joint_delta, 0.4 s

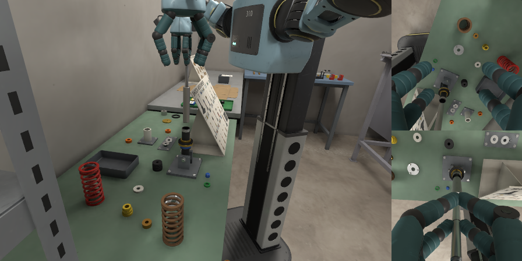R joints 125 24 -104 118 -61 77 22, 333 -22 428, 0 0 -100, -42 -91 0, 0, tips 19 -3 130, 19 7 131, -19 9 131, -19 -10 131. L joints 105 67 -82 116 -75 106 48, 403 265 464, 0 0 -100, 100 -8 0, 55, tips 19 36 131, 19 -36 131, -19 -36 131, -19 36 131. Torso joints 810. Base. Camera 522 731 511, -29 -87 -40, -95 30 3

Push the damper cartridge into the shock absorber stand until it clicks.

R483498481511474478508500t500522486i500468476m500467477r500533477 L500500500501500500500501t500500500i500500500m500500500r500500500 B500500500
